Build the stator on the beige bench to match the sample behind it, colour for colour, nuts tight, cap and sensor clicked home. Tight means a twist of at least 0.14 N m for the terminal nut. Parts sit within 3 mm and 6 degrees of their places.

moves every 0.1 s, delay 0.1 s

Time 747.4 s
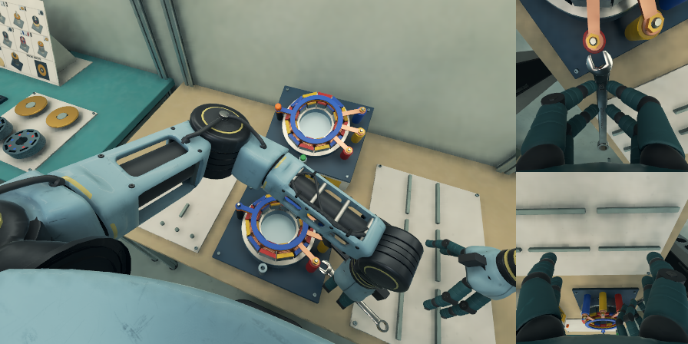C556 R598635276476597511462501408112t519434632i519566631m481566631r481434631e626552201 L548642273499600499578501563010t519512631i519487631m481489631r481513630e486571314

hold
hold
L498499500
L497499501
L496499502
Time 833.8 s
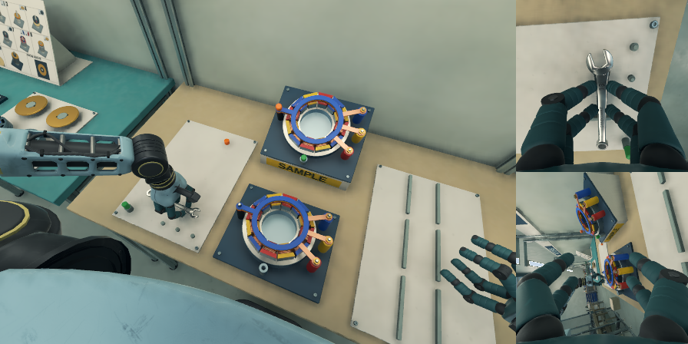C556 R599615280445525580515597480069t519457631i519543631m481542631r481458631e623538191 L449649324500600500456500410009t519512631i519487631m481488631r481512630e390555294

L499513499
L500511498
L499510498
L499509498
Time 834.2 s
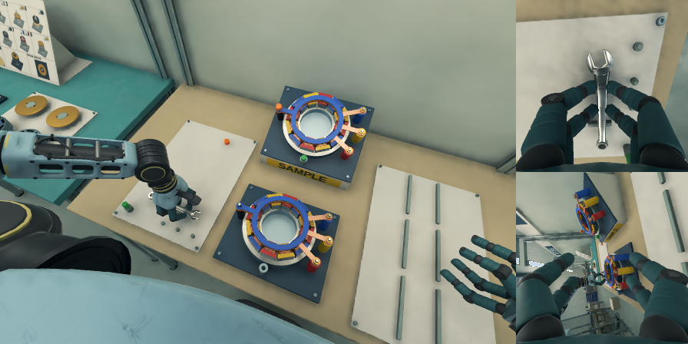C556 R599615280445525580515597479069t519457631i519543631m481542631r481458631e623538191 L449654323500600500456500410009t519512631i519487631m481488631r481512630e391557295

L499508498
L500506499
L499504500
hold
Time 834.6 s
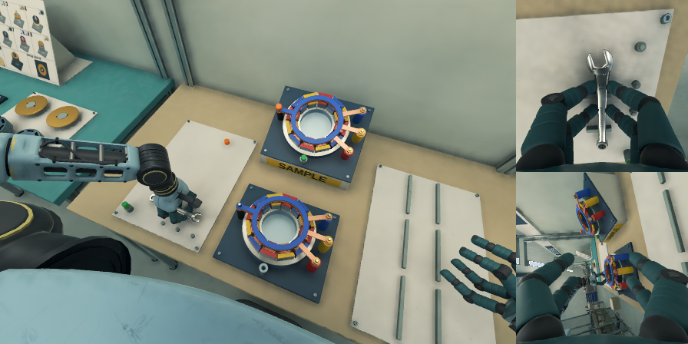C556 R599615280445525580515597480069t519457631i519543631m481542631r481458631e623538191 L449656323500600500456500410009t519512631i519487631m481488631r481512630e392558296

hold
hold
Lt500493497i499512495m499511495r499488495
Lt500500501i500499500m500501500r500501500
Lt500502500i500498500m500498500r500502500
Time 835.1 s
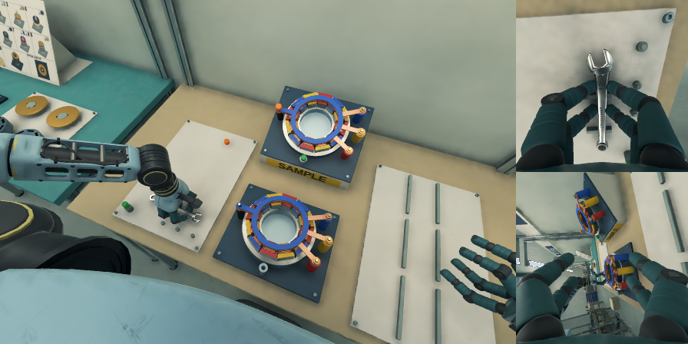C556 R599615280445525580515597480069t519457631i519543631m481542631r481458631e623539192 L449656323499600501456500410011t519513631i519486631m481487631r481513631e392558296

Lt500502500i500498500m500498500r500502500
hold
hold
L500500499t500505500i500496500m500495500r500505500
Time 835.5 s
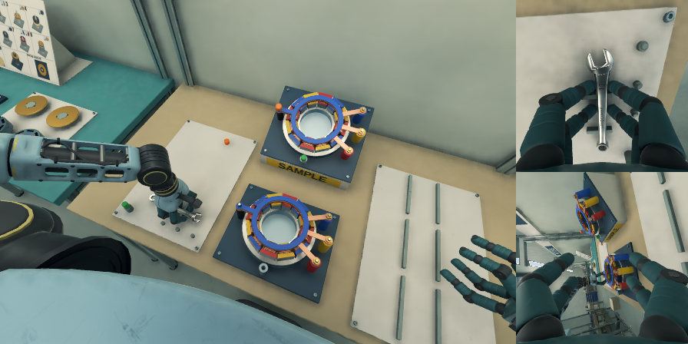C556 R599615280445525580515597479069t519457631i519543631m481542631r481458631e623539191 L449657323499600500456500410015t519515631i519484631m481486631r481515631e392558296

hold
Lm500495500
hold
L499499499t500503500i500497499m500497500r500503500
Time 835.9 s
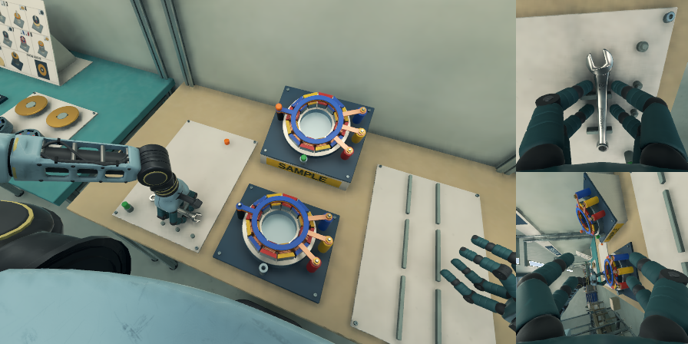C556 R599615280445525580515597480069t519457631i519543631m481542631r481458631e623538191 L449657323499600500456500410023t519520631i519480632m481480631r481519631e392558296

L499498499
L499494499t500503500i500497500m500497500r500503500
L499489499
L500483500
L501479501
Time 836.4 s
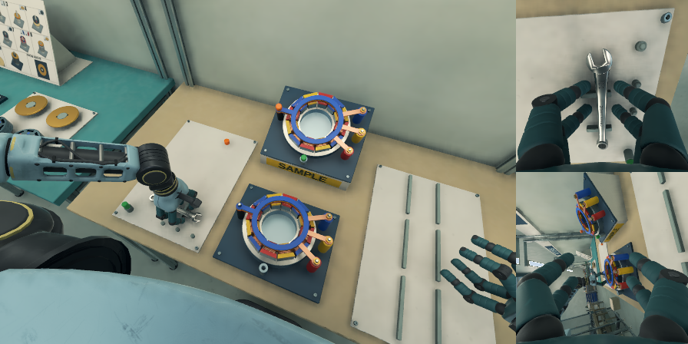C556 R599615280445525580515597480069t519457631i519543631m481542631r481458631e623538191 L449655323499600501456500410029t519523631i519478631m481478631r481522631e391557295

L502480502
hold
hold
hold
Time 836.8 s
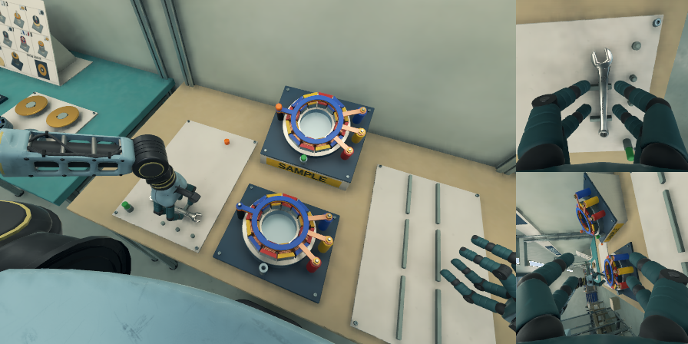C556 R599615280445525580515597480069t519457631i519543631m481542631r481458631e623539191 L449649324500600501456500410030t519523631i519477631m481477631r481523631e390555294

hold
hold
L504495510
L508491521501499500500
L512489532
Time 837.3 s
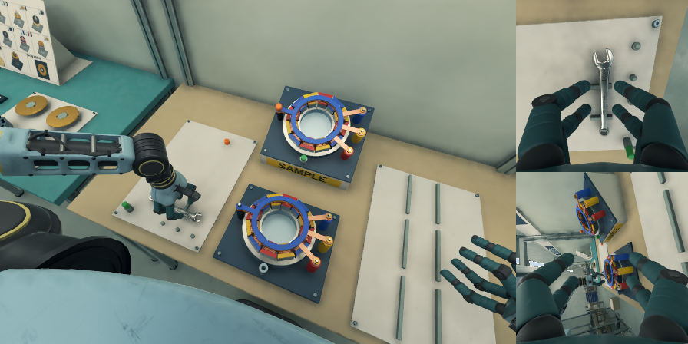C556 R599615280445525580515597480069t519457631i519543631m481542631r481458631e623538191 L450649325499600500456500410030t519523631i519477631m481477631r481523631e390555294

L514491539e515507522
L517494545500498500500e520509527
L518497552
L519498557500498500500
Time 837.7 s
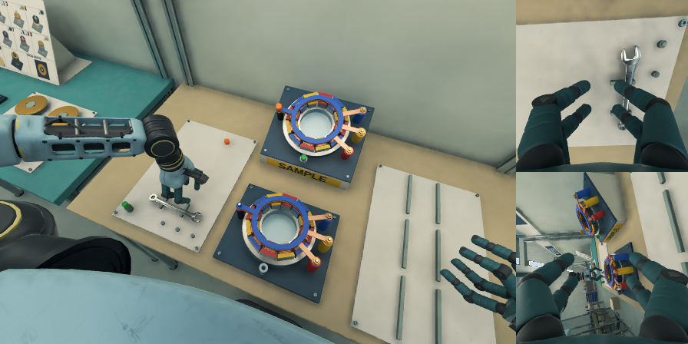C556 R599615280445525580515597479069t519457631i519543631m481542631r481458631e623538191 L455646338499600501458500409030t519523631i519477631m481477631r481523631e396558303

L519499560501498500500
L519499562501497500500
L518499562
L518499560501498500500
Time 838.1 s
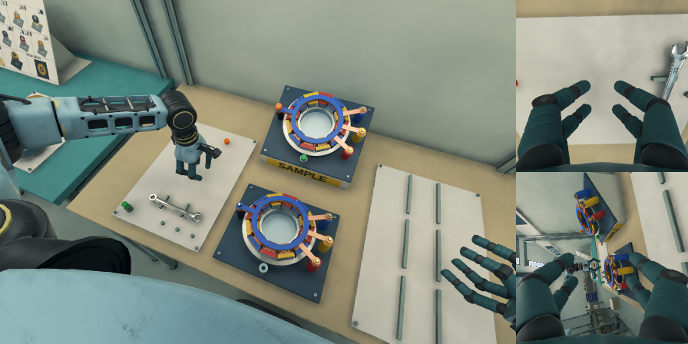C556 R599615280445525580515597479069t519457631i519543631m481542631r481458631e622538191 L460646357499600500460500408030t519523631i519477631m481477631r481523631e407562312

L517500556
L516501550
L515501544502499500500
L513502539
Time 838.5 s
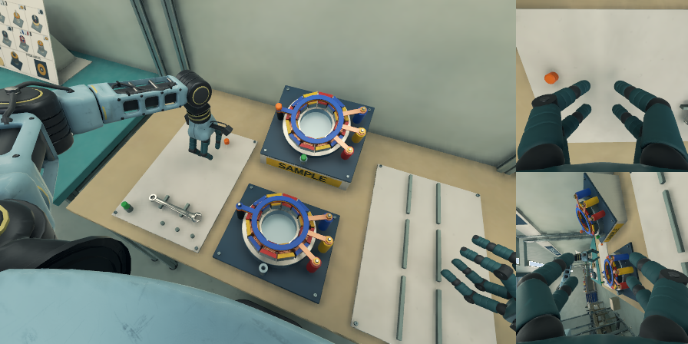C556 R599615280445525580515597479069t519457631i519543631m481542631r481458631e622538191 L466646374499600500461499408030t519523631i519477631m481477631r481523631e420566320

L511504535
L510506531
L509507527
L508507522501500500500
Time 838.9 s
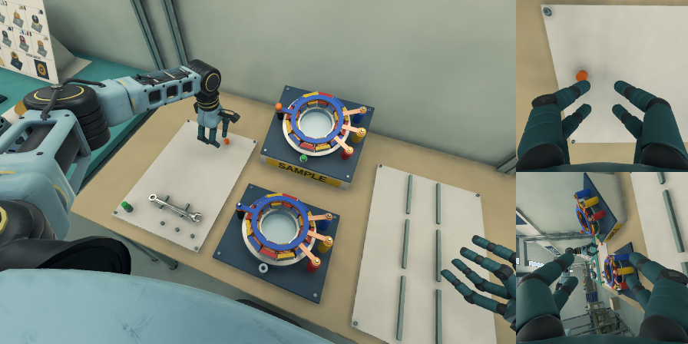C556 R599615280445525580515597479069t519457631i519543631m481542631r481458631e622538191 L470647385499600500462500408030t519523631i519477631m481477631r481523631e432568324

L505507516
L503505509
hold
hold
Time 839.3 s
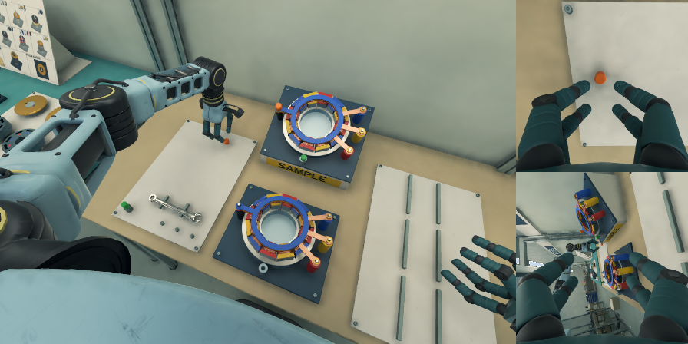C556 R599615280445525580515597479069t519457631i519543631m481542631r481458631e622538191 L471649390499600500462500408030t519523631i519477631m481477631r481523631e439570325

hold
hold
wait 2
L498504499
L498508499
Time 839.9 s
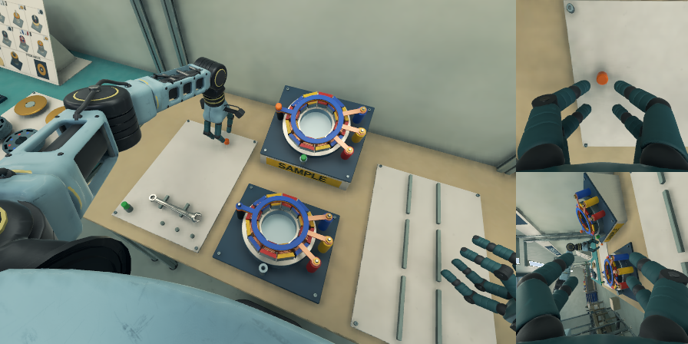C556 R599615280445525580515597480069t519457631i519543631m481542631r481458631e622538191 L472649391499600501462500408030t519523631i519477631m481477631r481523631e439570325

L498511499
L498511499t500499500i500502500m500501500r500499500
L499510499i500501500
L499509499i500502500
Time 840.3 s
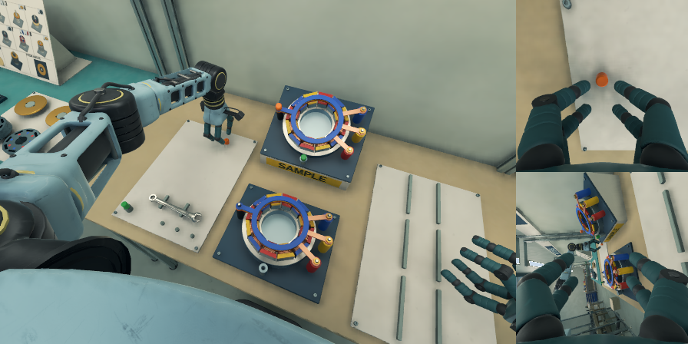C556 R599615280445525580515597480069t519457631i519543631m481542631r481458631e622538191 L471652391499600501462500408029t519523631i519478631m481477631r481522631e442571324

L499508499t500496499i500507498m500506499r500494499
L499507499t500499500i500502500m500501500r500499500
L500506499i500499500
hold
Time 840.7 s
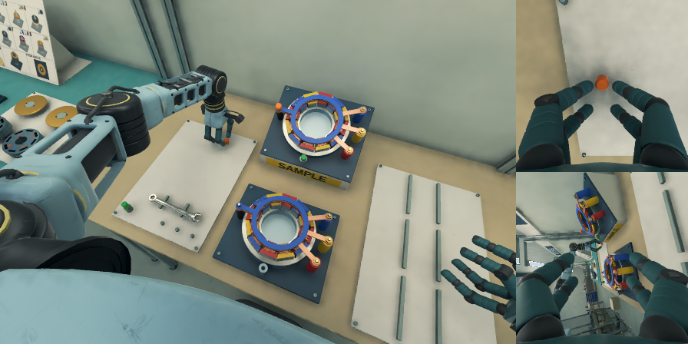C556 R599615280445525580515597480069t519457631i519543631m481542631r481458631e622538191 L471655391499600501462500408023t519520631i519482631m481480631r481519630e443573324

L499502499
Li500499500
hold
hold
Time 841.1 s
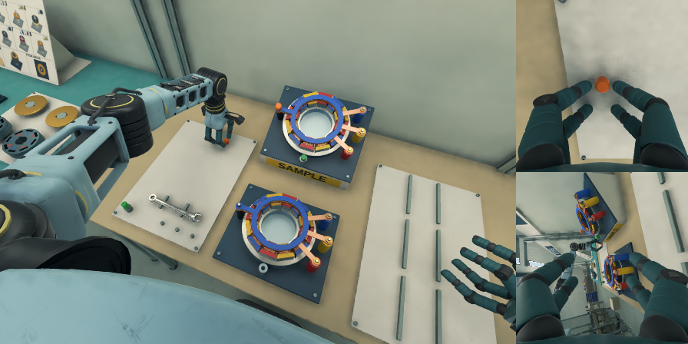C556 R599615280445525580515597480069t519457631i519543631m481542631r481458631e622538191 L471656391499600501462500408026t519521631i519479631m481479631r481521631e444573324

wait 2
L500500499t500498499i500503499m500503499r500497499
Lt500495498i500507498m500507498r500494498
Lt500496500i500504500m500504500r500496500
Lt500497501i500503501m500503501
Lt500498501i500502501m500502501r500498501
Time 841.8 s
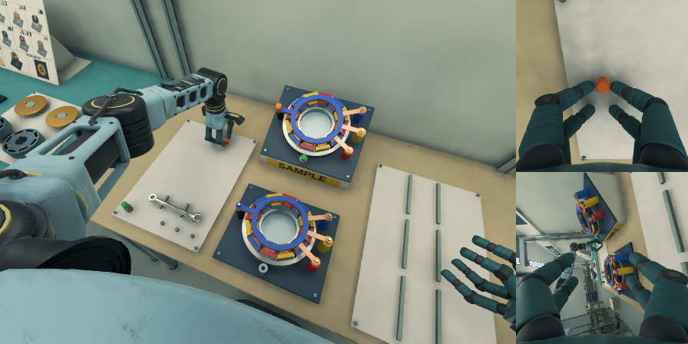C556 R599615280445525580515597480069t519457631i519543631m481542631r481458631e622538191 L471656391499600501462500408018t519517630i519483630m481483630r481517630e444573324

Lt500499500i500501500m500501500r500499500
L499500499t500496499i500507498m500507498r500494499
Lt500495498i500508497m500507497r500493498
Lm500507498r500493498
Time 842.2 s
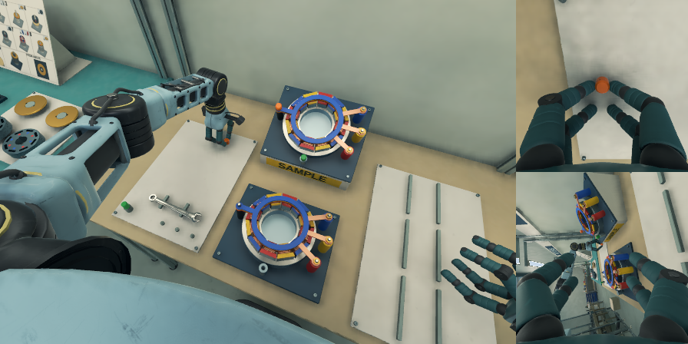C556 R599615280445525580515597480069t519457631i519543631m481542631r481458631e622538191 L471656391499600501462501408014t519516631i519485631m481488630r481512630e445573324

Lt500495499i500508498
Lt500495499
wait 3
L499500498
Lt500496498i500507497
Lm500499500r500501500
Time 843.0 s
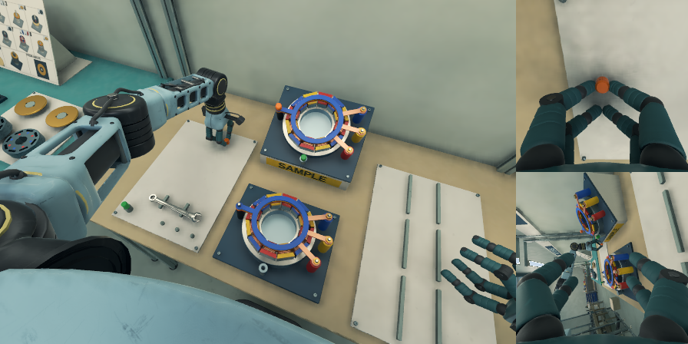C556 R599615280445525580515597480069t519457631i519543631m481542631r481458631e622538191 L471656391499600501462501408014t519515631i519485631m481492628r481508628e444573324

Lt500497499i500506498
Lt500496499i500507497m500501500r500499500
Li500508497m500501500r500499500
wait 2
L499498499
L498495499
L498492498
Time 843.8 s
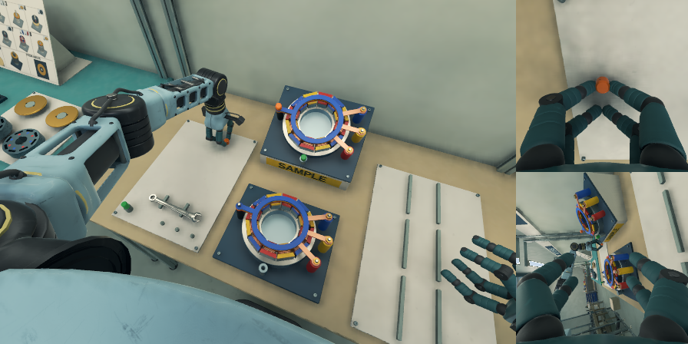C556 R599615280445525580515597480069t519457631i519543631m481542631r481458631e622538191 L471656391499600501462500408014t519515631i519486631m481492628r481508628e444573324

L498489498
L499487498e492491502
L499486497e493490502
L499489497e495492501
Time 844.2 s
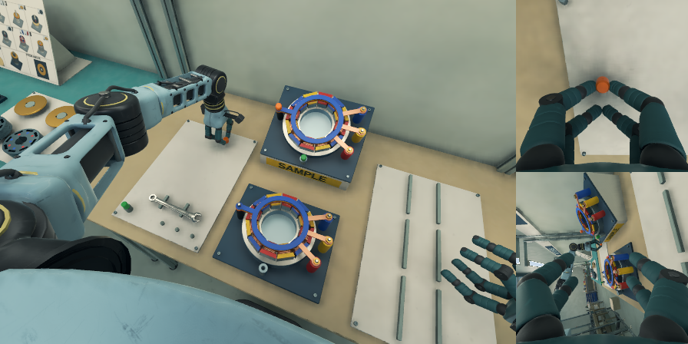C556 R599615280445525580515597480069t519457631i519543631m481542631r481458631e622538191 L471653391499600501462501408014t519516631i519486631m481492629r481508628e441571324

Le498496501
hold
hold
L499499499
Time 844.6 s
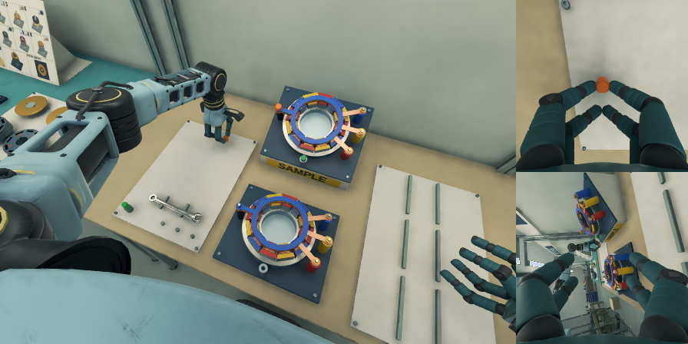C556 R599615280445525580515597480069t519457631i519543631m481542631r481458631e622538191 L471652390499600501462501408014t519516631i519486631m481492629r481508628e440570325

hold
L499498498
L500492493
L500484486
L501479478
L502477471
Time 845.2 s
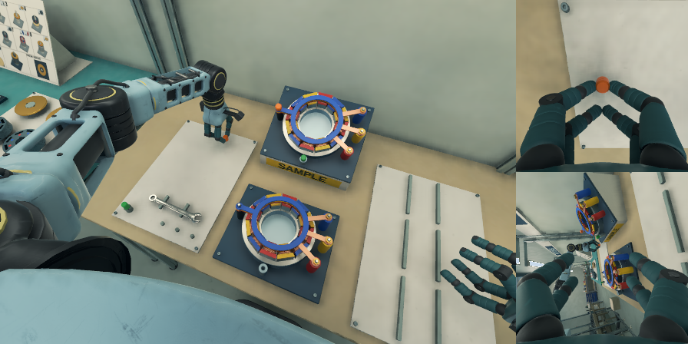C556 R599615280445525580515597480069t519457631i519543631m481542631r481458631e622538191 L471650389499600501462501408014t519515631i519486631m481492629r481508628e437569324

L504477464
L505476458
L507475452
L508475446
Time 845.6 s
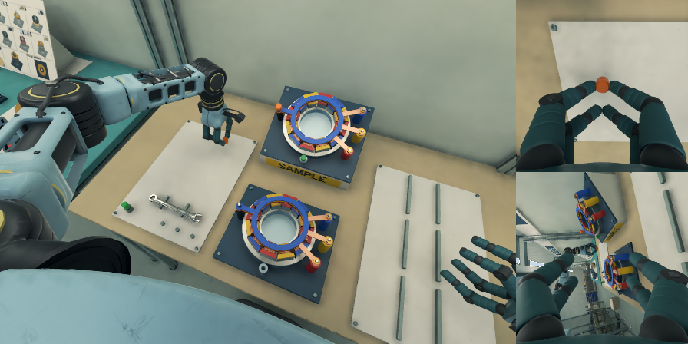C556 R599615280445525580515597480069t519457631i519543631m481542631r481458631e622538191 L473642378499600502462501408014t519515631i519486631m481492629r481508628e422565321

L509475442
L509476440
L509480441
L509485443e482492490
